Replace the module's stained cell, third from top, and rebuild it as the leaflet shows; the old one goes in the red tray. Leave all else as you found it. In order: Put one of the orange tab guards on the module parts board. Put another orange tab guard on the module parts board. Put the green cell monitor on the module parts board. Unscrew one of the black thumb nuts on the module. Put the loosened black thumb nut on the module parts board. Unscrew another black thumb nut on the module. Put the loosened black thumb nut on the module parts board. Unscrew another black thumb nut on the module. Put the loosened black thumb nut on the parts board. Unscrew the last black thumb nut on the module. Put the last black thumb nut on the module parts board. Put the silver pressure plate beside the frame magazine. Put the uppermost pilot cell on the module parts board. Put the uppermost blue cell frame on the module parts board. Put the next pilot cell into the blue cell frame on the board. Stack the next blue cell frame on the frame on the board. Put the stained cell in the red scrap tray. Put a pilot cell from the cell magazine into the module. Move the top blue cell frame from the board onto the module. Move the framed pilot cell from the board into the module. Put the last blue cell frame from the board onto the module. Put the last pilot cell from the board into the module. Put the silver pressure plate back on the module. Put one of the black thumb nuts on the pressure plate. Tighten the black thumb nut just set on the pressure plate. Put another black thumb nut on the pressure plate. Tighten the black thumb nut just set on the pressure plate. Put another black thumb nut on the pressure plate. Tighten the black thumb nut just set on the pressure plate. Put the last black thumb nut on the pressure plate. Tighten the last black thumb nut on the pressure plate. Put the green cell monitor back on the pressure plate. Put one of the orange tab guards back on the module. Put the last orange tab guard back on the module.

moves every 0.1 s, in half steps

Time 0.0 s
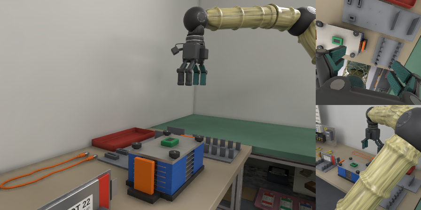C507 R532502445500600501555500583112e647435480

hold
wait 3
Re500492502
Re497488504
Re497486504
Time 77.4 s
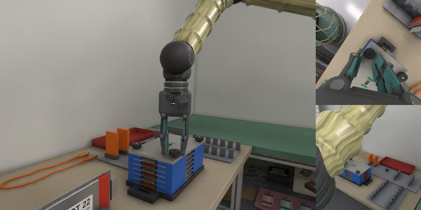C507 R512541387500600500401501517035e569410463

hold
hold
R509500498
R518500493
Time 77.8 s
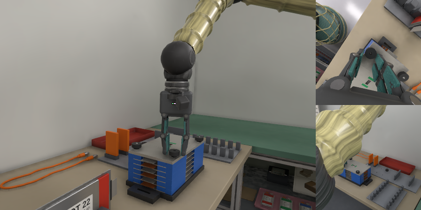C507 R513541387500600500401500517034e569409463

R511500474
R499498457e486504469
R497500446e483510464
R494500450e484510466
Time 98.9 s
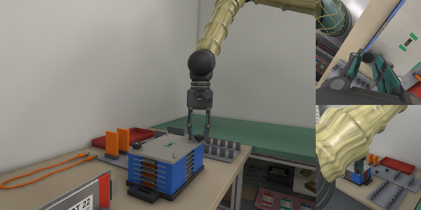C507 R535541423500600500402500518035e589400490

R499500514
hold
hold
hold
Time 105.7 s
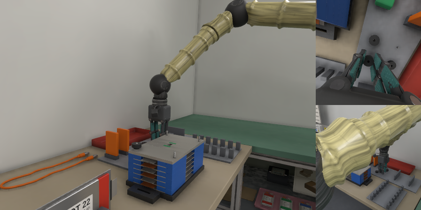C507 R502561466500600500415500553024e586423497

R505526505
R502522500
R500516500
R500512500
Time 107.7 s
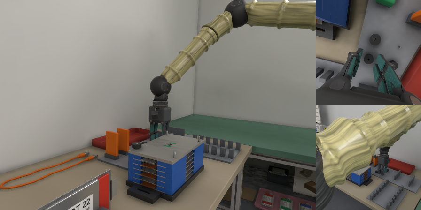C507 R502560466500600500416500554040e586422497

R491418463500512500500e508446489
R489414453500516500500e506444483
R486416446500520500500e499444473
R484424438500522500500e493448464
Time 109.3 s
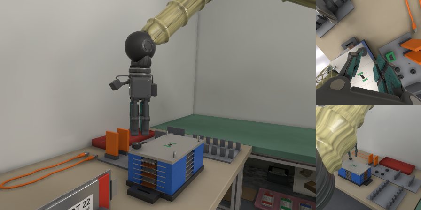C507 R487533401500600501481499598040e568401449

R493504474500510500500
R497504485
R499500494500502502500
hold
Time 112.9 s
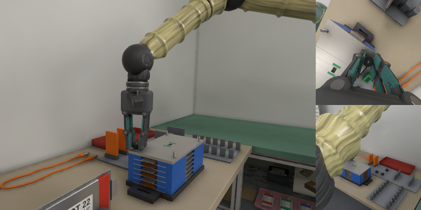C507 R486542397500600500402500518024e565418458

hold
hold
R500498500
R502498498
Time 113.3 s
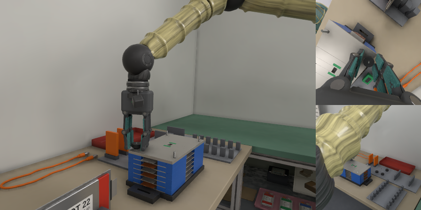C507 R486542397500600499402500518034e565418459

R508500500
R507500487
R499498467
R492498462
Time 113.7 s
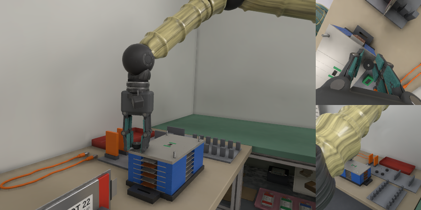C507 R486542393500600499402500518035e565417457

R484498476500498498500
R484498507
R495500534
R506502550e513500537
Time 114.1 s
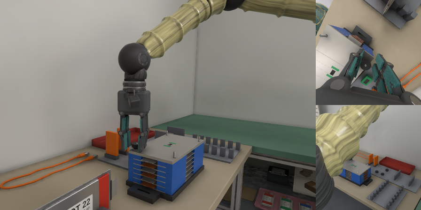C507 R485542395501600500402501518035e564418456

R507500557e516500544
R512500541
R519500518
R517500489
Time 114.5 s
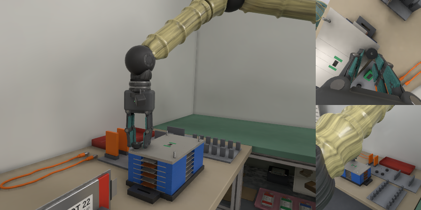C507 R488542402500600499402500518035e567417463

R503498464
R496498448
R496498442
R490498457e487512473
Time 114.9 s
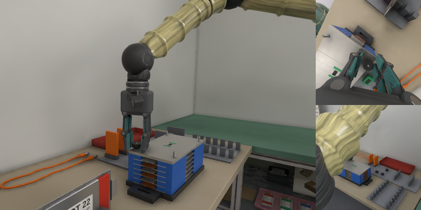C507 R486542393500600500402500518035e564417456

R484498480
R486498509
R497500534
R506502548
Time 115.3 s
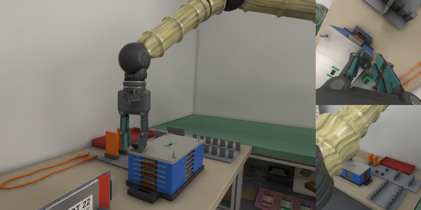C507 R485542395501600500402501518034e564419456

R505502556
R512500541e514496533
R519500518
R517500489
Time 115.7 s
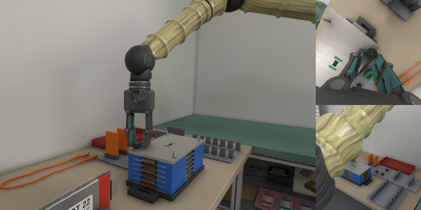C507 R487542402501600499402501518034e567417463

R505498464
R498498449
R496498442
R490498457
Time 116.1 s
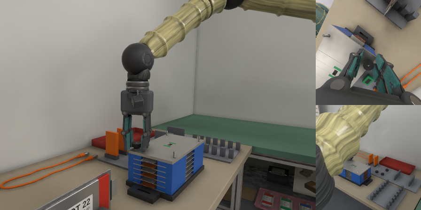C507 R486542393500600500402500518035e564417457

R484498478e491518486
R486498507
R495500534
R506502550
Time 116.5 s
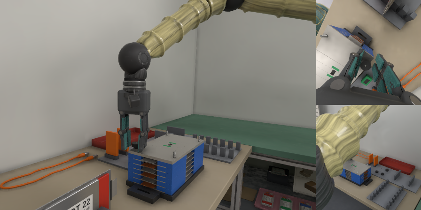C507 R485542394501600500402501518035e564419456

R507500557
R512500541
R519500518
R517500489e502492500
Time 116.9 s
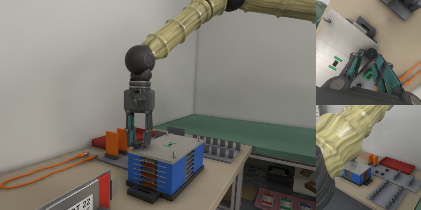C507 R487542402500600499402501518034e567417463

R505498464e493500482
R498498449e486506469
R496498442
R490498457
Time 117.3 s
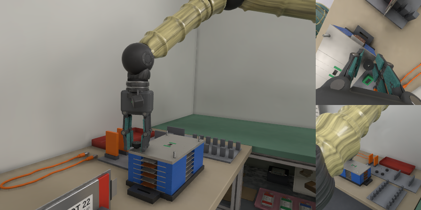C507 R486542393500600500402500518035e565417457

R484498478
R486498507
R495500534
R505502548
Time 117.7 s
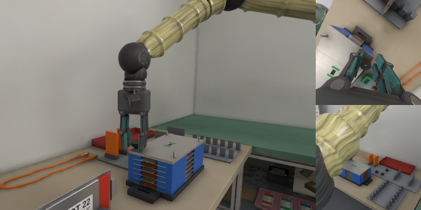C507 R485541394501600500402501518035e564418456

R507500557e516498542
R512500541
R519500518
R517500489
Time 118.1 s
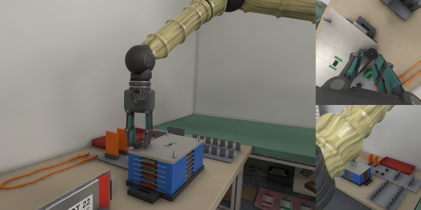C507 R487542402500600499402501518034e567417463

R503498464
R496498448
R496498442
R490498457e487512473
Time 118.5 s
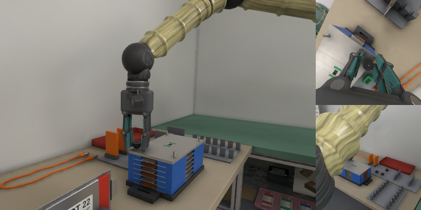C507 R486542394500600500402500518035e564417457

R484498478
R486498507
R495500534
R506502550
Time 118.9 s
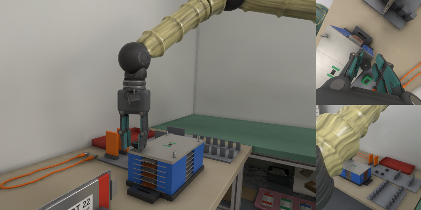C507 R485541395501600500402501518035e564419456

R507500557
R512500541e514496533
R519500518
R517500489
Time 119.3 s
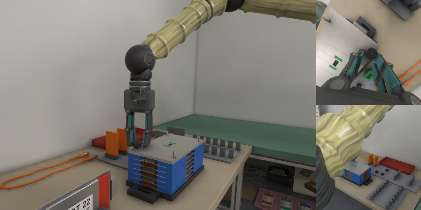C507 R487542402501600499402501518034e567417463

R503498464
R496498448
R496498442
R490498457e487512473
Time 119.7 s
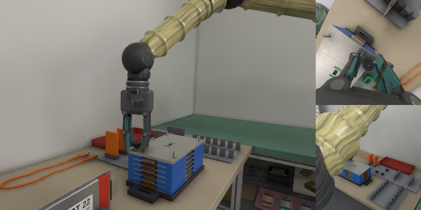C507 R486541393500600500402500518035e564417457

R484498478
R486498509
R495500534
R506502548
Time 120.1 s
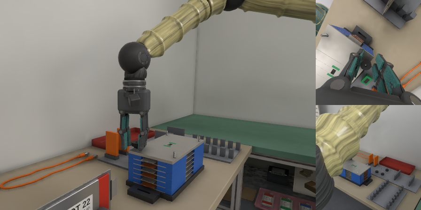C507 R485541394501600500402501518035e564418456

R507500555
R506500540e512498531
R500500520e507502518
hold
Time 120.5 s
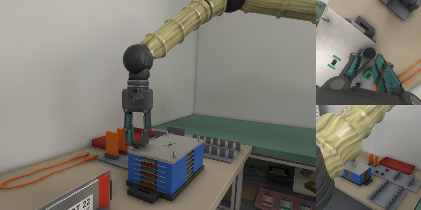C507 R486541403501600499402501517035e566418463

hold
hold
hold
R509500498
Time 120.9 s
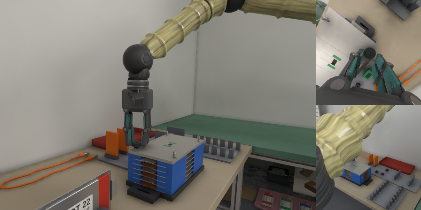C507 R486541403501600499402501517034e567418463

R518500491
R511498474
R499498457
R495500446
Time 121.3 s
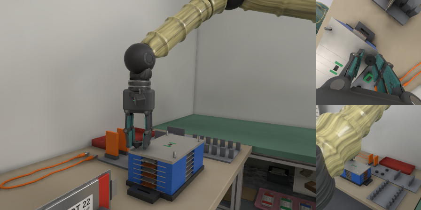C507 R487541398500600500402500518034e566416460

R494500450e486510469
R488498469e491512482
R482498496e493514493
R489500522e503506513
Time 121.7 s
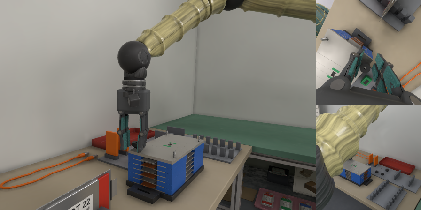C507 R484541392501600500402501518035e564418455

R503502537e509500526
R509500528e511494525
R510500512
R509500498
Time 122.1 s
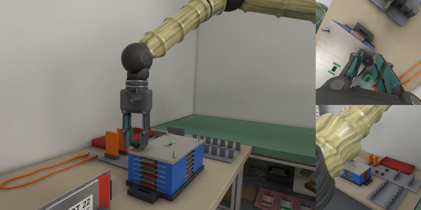C507 R486541397500600499402501518034e565418459

hold
hold
R500500502500500500487
hold
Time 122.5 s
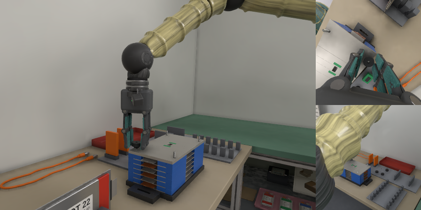C507 R486541397500600500402500518034e565418459

hold
hold
R500500498500494500500
R500500500500456500494
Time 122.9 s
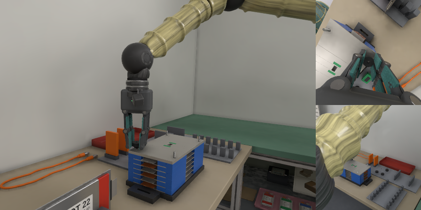C507 R486541397500600500401500512025e565418459

R500500500500416500500e503524523
R502500500498400500500
R502500498498402500500
R500498498500432500500e503520517
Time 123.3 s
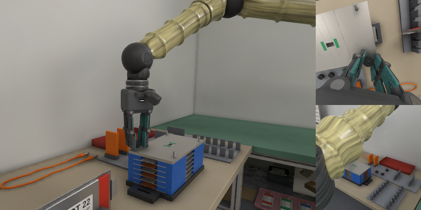C507 R486541397501600500417500444025e566423463

R500496498500472500500
hold
hold
hold
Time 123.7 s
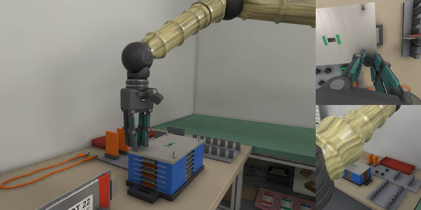C507 R486541397501600500420500439025e566424465

R500488500
R500476500
R501464506500504500500
R499462516500510500500
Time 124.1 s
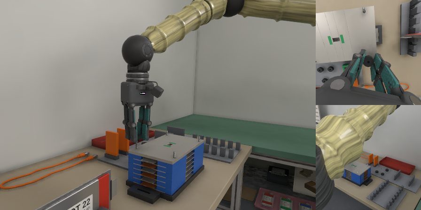C507 R486535398500600500419500441025e567421466

R495468536500520500500
R491480555500530500500
R488494577500540500500e519496537
R487502593500550500500e520500541
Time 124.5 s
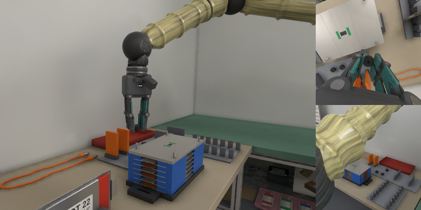C507 R484532412500600499407500464025e571417471

R485506601500554500500e520502541
R485506603502554500500e519502537
R485508603502556500500
R485508601502556500500
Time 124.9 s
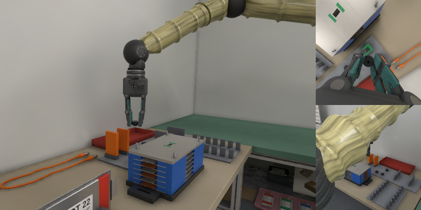C507 R480533434500600499400500506025e575418480

R486508599502554500500
R487510595500552500500e513512527
R489514584500544500500e511516525
R491520565502536500500e505518515
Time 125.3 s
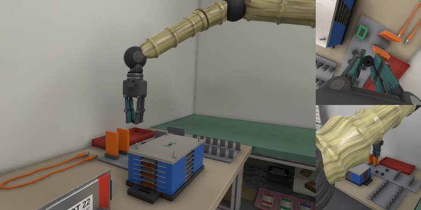C507 R478536454500600499409501541025e578420486

R494534548502526500500
R495550534502518500500
R498566518502510500500
R498572508500506500500
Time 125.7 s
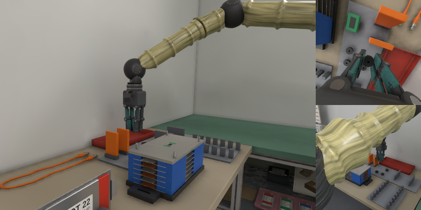C507 R477548460501600500414501552025e577427486

R502566502
R500552500e493536496
R500534500e496526499
R502520500e496516499
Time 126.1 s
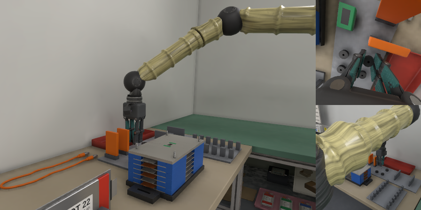C507 R476559461501600499415501553025e574435485

R500506500e500504500
Re500502500
hold
hold
hold
R500500498
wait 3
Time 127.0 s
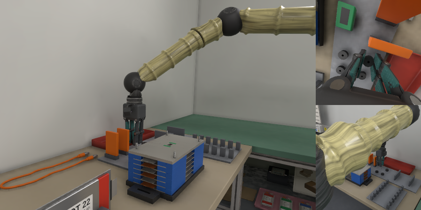C507 R477559461500600499415501553025e574436485

R505502507500502500500
R509506514
R511514515
R511522515502500500500
